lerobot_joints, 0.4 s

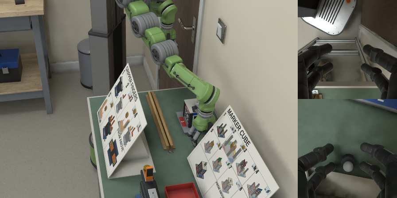R joints 40 54 3 34 144 110 60, 545 -583 832, 0 0 -100, 71 71 0, 43, tips 18 -29 147, 18 29 147, -18 29 146, -18 -29 146. L joints -58 -56 89 82 63 -152 -31, 227 -37 903, 0 0 -100, 88 47 0, 49, tips 18 33 146, 18 -33 146, -18 -33 146, -18 33 146. Torso joints 693. Base. Camera 697 -1882 2025, -23 76 -60, 95 30 2
{"right_j1.pos": 39.6, "right_j2.pos": 54.2, "right_j3.pos": 2.7, "right_j4.pos": 33.6, "right_j5.pos": 144.2, "right_j6.pos": 110.2, "right_j7.pos": 59.6, "right_grip.pos": 34, "right_thumb_x.pos": 18.4, "right_thumb_y.pos": -29.4, "right_thumb_z.pos": 146.5, "right_index_x.pos": 18.4, "right_index_y.pos": 29.3, "right_index_z.pos": 147.0, "right_middle_x.pos": -18.4, "right_middle_y.pos": 29.3, "right_middle_z.pos": 146.5, "right_ring_x.pos": -18.4, "right_ring_y.pos": -29.4, "right_ring_z.pos": 146.5, "left_j1.pos": -58.1, "left_j2.pos": -56.0, "left_j3.pos": 88.5, "left_j4.pos": 81.9, "left_j5.pos": 63.3, "left_j6.pos": -151.8, "left_j7.pos": -30.5, "left_grip.pos": 39, "left_thumb_x.pos": 18.4, "left_thumb_y.pos": 32.6, "left_thumb_z.pos": 146.4, "left_index_x.pos": 18.4, "left_index_y.pos": -32.8, "left_index_z.pos": 146.4, "left_middle_x.pos": -18.4, "left_middle_y.pos": -32.8, "left_middle_z.pos": 146.4, "left_ring_x.pos": -18.4, "left_ring_y.pos": 32.8, "left_ring_z.pos": 146.4, "t1.pos": 692.5, "forward.pos": 0.0, "left.pos": 0.0, "turn_left.pos": 0.0}

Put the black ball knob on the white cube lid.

{"right_j1.pos": 39.6, "right_j2.pos": 56.5, "right_j3.pos": -0.3, "right_j4.pos": 31.0, "right_j5.pos": 146.5, "right_j6.pos": 105.6, "right_j7.pos": 61.0, "right_grip.pos": 34, "right_thumb_x.pos": 18.7, "right_thumb_y.pos": -30.0, "right_thumb_z.pos": 146.4, "right_index_x.pos": 18.4, "right_index_y.pos": 29.7, "right_index_z.pos": 147.0, "right_middle_x.pos": -18.4, "right_middle_y.pos": 29.5, "right_middle_z.pos": 146.4, "right_ring_x.pos": -18.4, "right_ring_y.pos": -29.6, "right_ring_z.pos": 146.6, "left_j1.pos": -58.1, "left_j2.pos": -56.0, "left_j3.pos": 88.5, "left_j4.pos": 81.9, "left_j5.pos": 63.3, "left_j6.pos": -151.8, "left_j7.pos": -30.6, "left_grip.pos": 39, "left_thumb_x.pos": 18.4, "left_thumb_y.pos": 32.7, "left_thumb_z.pos": 146.4, "left_index_x.pos": 18.4, "left_index_y.pos": -33.1, "left_index_z.pos": 146.4, "left_middle_x.pos": -18.4, "left_middle_y.pos": -33.1, "left_middle_z.pos": 146.4, "left_ring_x.pos": -18.4, "left_ring_y.pos": 33.1, "left_ring_z.pos": 146.4, "t1.pos": 692.5, "forward.pos": 0.0, "left.pos": 0.0, "turn_left.pos": 0.0}
